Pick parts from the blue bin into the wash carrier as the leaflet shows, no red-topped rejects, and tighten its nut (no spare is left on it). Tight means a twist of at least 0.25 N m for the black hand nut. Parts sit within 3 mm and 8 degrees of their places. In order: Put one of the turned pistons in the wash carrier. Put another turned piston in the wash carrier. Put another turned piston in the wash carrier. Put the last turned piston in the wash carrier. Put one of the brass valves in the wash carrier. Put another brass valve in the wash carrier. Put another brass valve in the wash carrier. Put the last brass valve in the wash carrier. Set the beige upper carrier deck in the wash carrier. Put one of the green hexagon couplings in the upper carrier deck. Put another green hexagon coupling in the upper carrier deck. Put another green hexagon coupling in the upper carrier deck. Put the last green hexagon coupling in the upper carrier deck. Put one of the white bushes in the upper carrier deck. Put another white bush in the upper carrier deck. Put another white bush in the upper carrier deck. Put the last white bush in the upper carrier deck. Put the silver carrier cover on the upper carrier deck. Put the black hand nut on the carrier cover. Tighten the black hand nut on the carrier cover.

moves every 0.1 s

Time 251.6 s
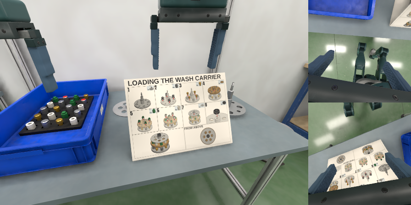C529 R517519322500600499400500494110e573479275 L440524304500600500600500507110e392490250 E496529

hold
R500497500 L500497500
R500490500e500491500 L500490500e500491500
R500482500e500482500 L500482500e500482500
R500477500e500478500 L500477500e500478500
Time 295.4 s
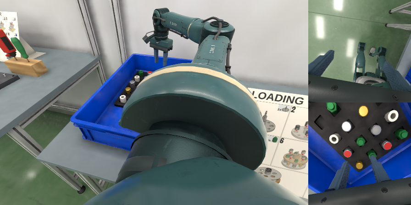C542 R508585421501600500420501560046e546532355 L407520201500600500530500595110e439485137 E428542

R462511504500455500500
R463516505500456499500
R469526504500462499500
R476534503500471500500
R487532502500483500500
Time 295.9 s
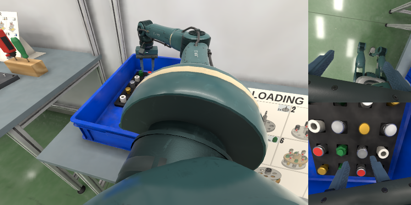C542 R491598423501600500400501496046e533539360 L407520201500600500530500595110e439485137 E428542

R495526501500493500500
R499514500
hold
hold
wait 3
R501499500
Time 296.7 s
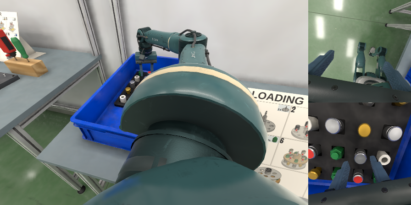C542 R490603423500600500400500493046e532541361 L407520201500600500530500595110e439485137 E428542

hold
hold
hold
R499508500499500500500
R498516499498500500500
R498520499
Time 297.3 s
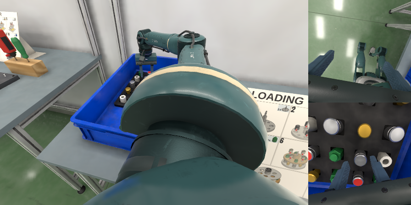C542 R490606423500600499400500493046e530542361 L407520201500600500530500595110e439485137 E428542

R499518500499500500460
R500511500500500500460
R500503500500500500460
R500500500500500500466
hold
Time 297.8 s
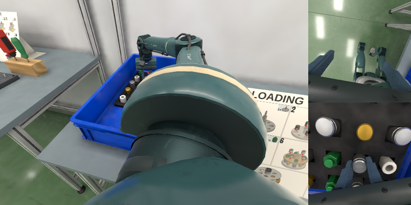C542 R490611423500600498400500493029e529543361 L407520201500600500530500595110e439485137 E428542

hold
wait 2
R500489500
R502477499500503500500
R508462497500511500500
R515452495500521501500
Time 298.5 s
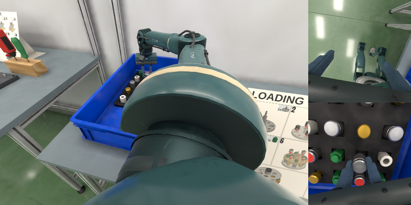C542 R491602422500600498400500500029e532540360 L407520201500600500530500595110e439485137 E428542

R523454493500532501500
R528462491500541501500
R531472491500545500500e528486488
R532480490500546500500
R532486490500547501500
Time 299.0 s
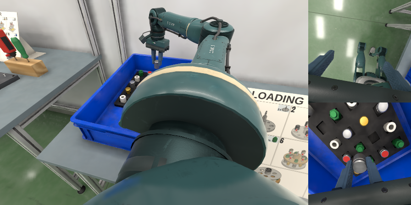C542 R506583418499600499427500569029e547531355 L407520201500600500530500595110e439485137 E428542

R531488490500546501500
R531489490500546501500
R532490490500546501500
R532491490500546501500e520490484
R532490490500546500500e519492483
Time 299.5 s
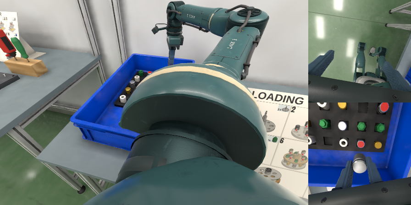C542 R524577412498600501507500600029e560524345 L407520201500600500530500595110e439485137 E428542

R532490490500546500500e517491483
R531490491500545501500
R526492492500537500500
R519494494500527500500
R509497497500514500500
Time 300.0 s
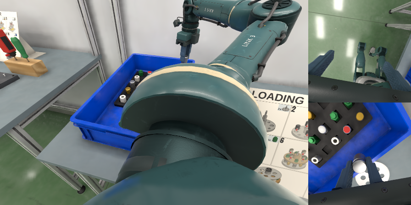C542 R539572408499600501572500569029e567519337 L407519201500600500530500595110e439485137 E428542

hold
hold
B499500499
B494500492
B484499480
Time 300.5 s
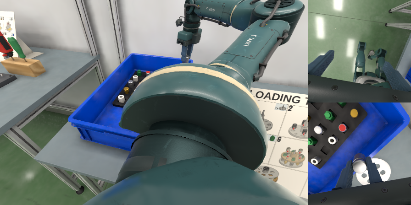C542 R539572408500600501574499567029e566518338 L407519201500600500530500595110e440485136 E428542

R502499500 B473499466
B463500454
B455500443
B449500435
R501500500501501500500 B445500430
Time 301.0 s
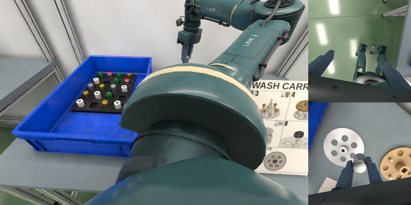C542 R540572408500600501575500567029e561518339 L407519201500600500530500595110e439485135 E428542

B444501428
R500499499500500500500 B445501428
B447501431
B451500438
B458500447
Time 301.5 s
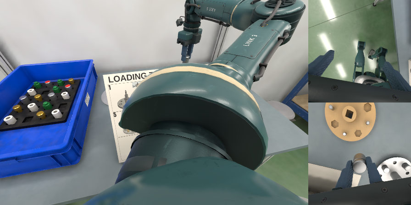C542 R539572408499600502575500566029e562518338 L407519201500600500530500595110e438485136 E428542

B467500457
B478500470
B488500484
hold
hold
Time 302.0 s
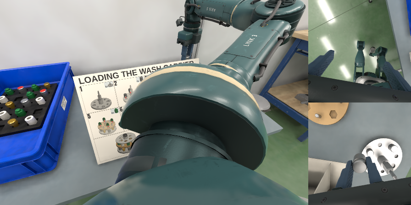C542 R539572408499600502575499566029e568518337 L407519201500600500530500595110e439485137 E428542

hold
hold
hold
hold
hold
R507497499500509500500
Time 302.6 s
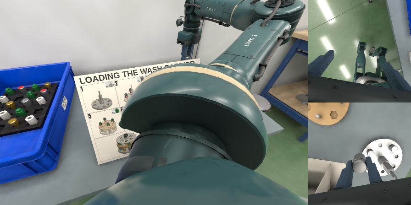C542 R539572408500600501575499566029e567518337 L407519201500600500530500595110e439485137 E428542

R515495498500520500500
R524492497500531501500
R531490497500540501500
R534489497500544501500
R534488497500545500500e504493491
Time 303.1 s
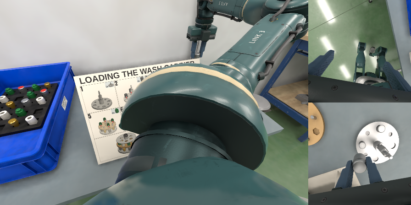C542 R553568406500600501599500510029e570514332 L407519201500600500530500595110e439485137 E428542

R533489497500544500500
R533490496500544500500
R534492496500545500500
R534495496501545500500
R533500496501544500500
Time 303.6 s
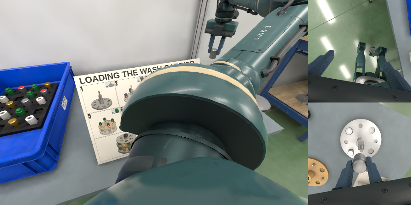C542 R571563404501600501573500432029e571510329 L407519201500600500530500595110e439485137 E428542

R533506497500544500500
R532516497500542501500e504509501
R529526497500539501500e506515501
R522535498500529500500
R514540499500518499500
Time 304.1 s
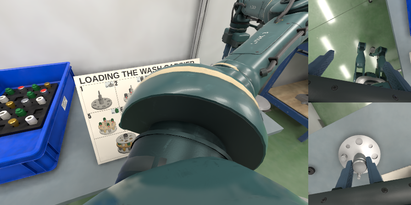C542 R587574403500600500509500400029e573515329 L407519201500600500530500595110e439485137 E428542

R506542500500509500500
R503543500501504500500
R501544500
R500542499
R499535500
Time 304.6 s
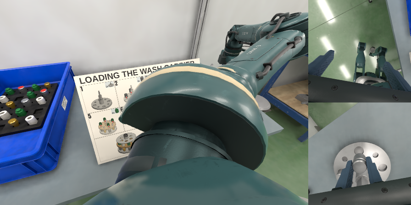C542 R589598403501600500499500400029e575525331 L407519201500600500530500595110e439485137 E428542

R500525500
R500513500
hold
hold
hold
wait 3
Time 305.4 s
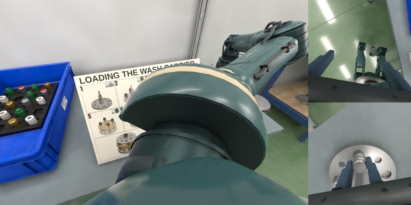C542 R589605403501600500499500400029e575528332 L407519201500600500530500595110e439485137 E428542

hold
R501504501499500502500
R502508502499500503500
R502510502
R500510501
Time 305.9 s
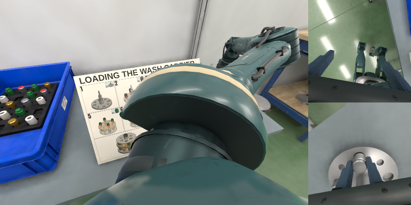C542 R590608403498600499499499400029e574531333 L407519201500600500530500595110e439485137 E428542

R499510500e501509501
R500510500
hold
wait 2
R499501500500500500511
hold
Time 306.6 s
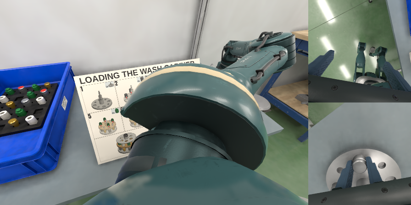C542 R590611403499600500499500400029e574534334 L407519201500600500530500595110e439485137 E428542

hold
hold
hold
hold
R501498500
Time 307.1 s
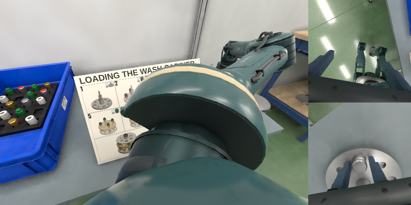C542 R590612403499600500499499400040e574534334 L407519201500600500530500595110e439485137 E428542

R500490500
R500478500
R500462499
R500449500500499500500
R497443500499495500500
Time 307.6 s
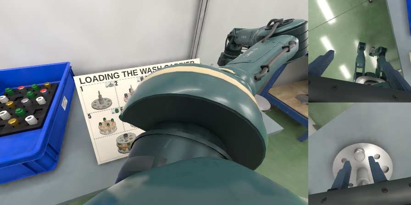C542 R590596403499600500500500400040e574525332 L407519201500600500530500595110e439485137 E428542

R492443501499488500500
R483450501500474500500e497480496
R475458502500462500506
R471468502500456500500
R471478502500454500500
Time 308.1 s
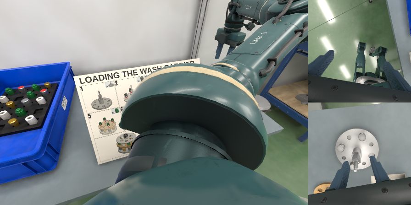C542 R580570404499600499551500414046e572514330 L407519201500600500530500595110e439485137 E428542

R471485503499454500500
R471488503499454500500
R471490503500454500500e498501504
R471491502500455500500e499503503
R471492502500455500500e497502505
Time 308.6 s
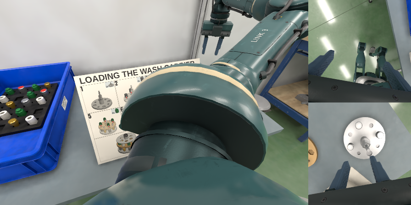C542 R564564405500600499599500484046e570513331 L407519201500600500530500595110e439485137 E428542

R471493503500454500500e496502506
R471495503500454500500e496504507
R471498502500455500500
R471505502500455500500
R472512503500456500500
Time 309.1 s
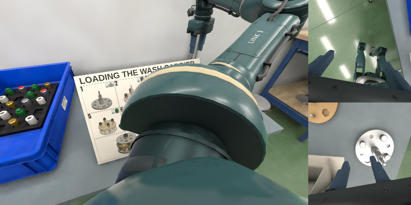C542 R548562407500600499576500565046e568515335 L407519201500600500530500595110e439485137 E428542

R476525503500462500500
R481535502500470500500
R489533501500482500500
R496526500500493500500
R499514499
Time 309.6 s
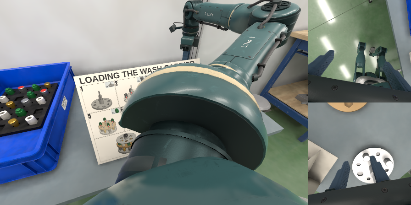C542 R539577407501600500538500592046e567520338 L407519201500600500530500595110e439485137 E428542

hold
hold
hold
B503501501
B509504505
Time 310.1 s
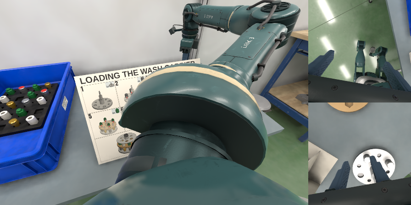C542 R539578407500600500538500592046e568520338 L407519201500600500530500595110e439485137 E428542

B518508511
B527512517
R499500500 B536516522
B544520526
B550523529
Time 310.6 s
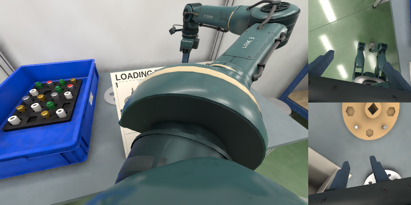C542 R539579407500600500538500592046e572520337 L407519201500600500530500595110e441485138 E428542

B554526532
B557527535
B559528536
B560528537
B559528536
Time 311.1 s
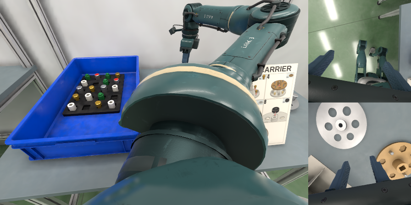C542 R539579407500600500539500592046e573520337 L407519201500600500530500595110e442485138 E428542

B557527534
B553525532
B548522529
B540519525
B533515520
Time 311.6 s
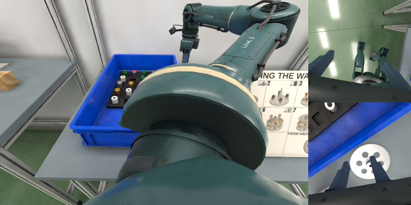C542 R539578407501600500539500592046e571520337 L407519201500600500530500595110e441485137 E428542

B525511515
B516507510
B507503505
R501500500
hold
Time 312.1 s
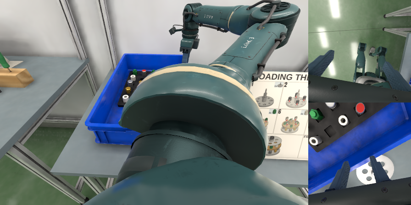C542 R539578407500600500539500592046e567520338 L407519201500600500530500595110e439485137 E428542

hold
hold
hold
hold
R493502501500489500500
R486503501500477500500
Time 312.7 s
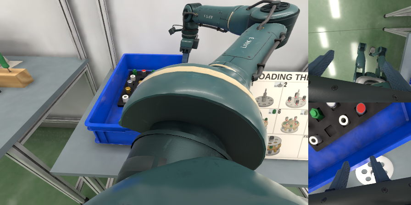C542 R538579408500600500532500595046e567521338 L407519201500600500530500595110e439485137 E428542

R478505502500466499500
R474506502500458499500
R472506502499455499500e490510512
R472506503499455500500
R471506503500454500500
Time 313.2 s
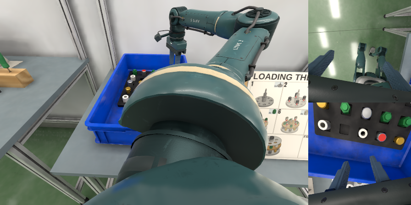C542 R524582409500600500458501591046e562524344 L407519201500600500530500595110e439485137 E428542

R472506503500454499500
R471507502500454499500
R471508502500454500500e486510512
R472511503499454500500e485513512
R472516503499456499500
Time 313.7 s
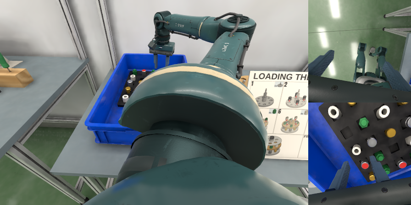C542 R509586410500600500403500525046e554529350 L407519201500600500530500595110e439485137 E428542

R475526502500460499500
R479534501500466500500
R488532501500478500500
R495525501500491500500
R499514500500497500500
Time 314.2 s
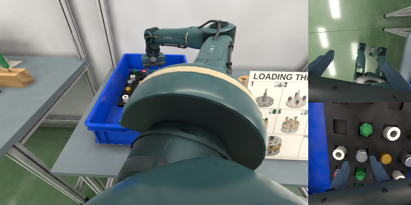C542 R500601411501600500403501474046e547533355 L407519201500600500530500595110e439485137 E428542

hold
hold
hold
hold
R497507500501500501500
R495515499
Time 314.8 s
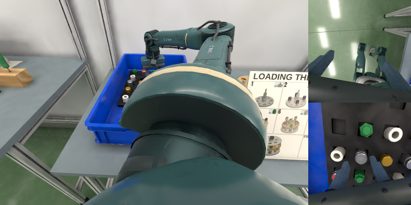C542 R499604411500600500404500473046e547533355 L407519201500600500530500595110e439485137 E428542

R497519499
R499518500500500500460
R500511500500501500460
R500504500500500500460
R500500500500500500467
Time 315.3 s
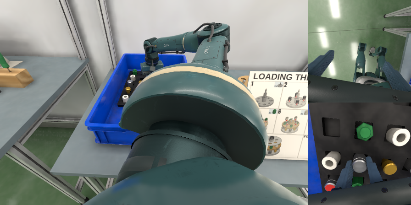C542 R498611411500600501404500474029e545534356 L407519201500600500530500595110e439485137 E428542

hold
hold
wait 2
R501491500
R503479500
R508465500501502500500
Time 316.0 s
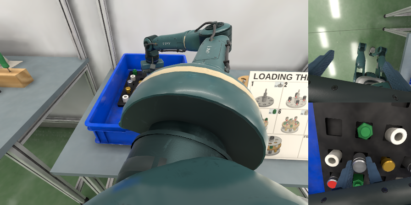C542 R499607411500600501404500474029e547533355 L407519201500600500530500595110e439485137 E428542

R515454499500504500500e516493491
R527450499500508500500e520491488
R537451499500510500500e523490485
R541456499500511500500
R541461499500511500500
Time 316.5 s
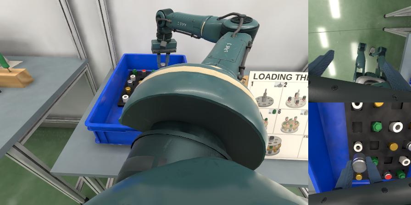C542 R514581410500600501401500488029e558528348 L407519201500600500530500595110e439485137 E428542

R531472498500509499500
R520482499500506499500
R510491500
hold
hold
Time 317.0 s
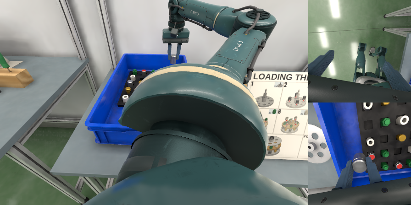C542 R524572410501600501400501498029e562525344 L407519201500600500530500595110e439485137 E428542

hold
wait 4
R500500500 B497498497
B489494486
B478489472
R503501501 B467484458
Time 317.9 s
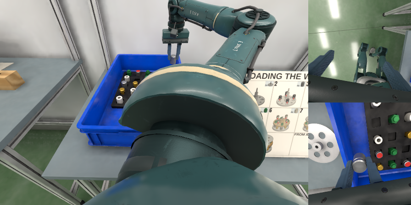C542 R524572410501600501400501497029e562525344 L407520201500600501530499595110e440485137 E428542

B458480446
B450477437
B445475432
B444474429
B444474429
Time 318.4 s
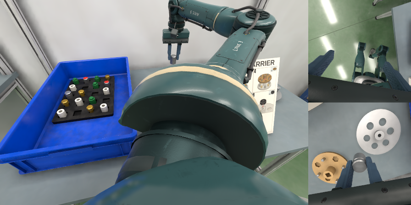C542 R524573410500600501400500498029e562525344 L407519201500600500530500595110e439485137 E428542

B447475433
B453478440
B461482449
B470486461
B481490475
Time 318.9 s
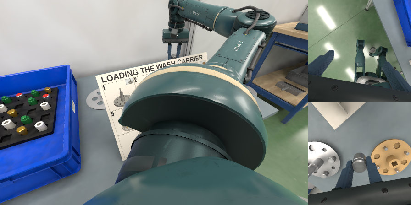C542 R524573410500600501400500497029e561525344 L407519201500600500530500595110e439485137 E428542

B492495489
hold
hold
hold
hold
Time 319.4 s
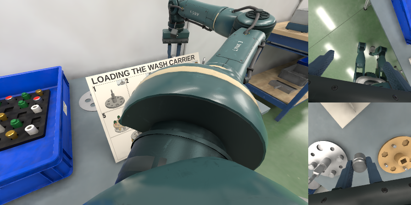C542 R524572410501600501400501497029e562525344 L407519201500600500530500595110e439485137 E428542

hold
hold
R510500499500502500500
R522500497500504500500
R538499495500508500500
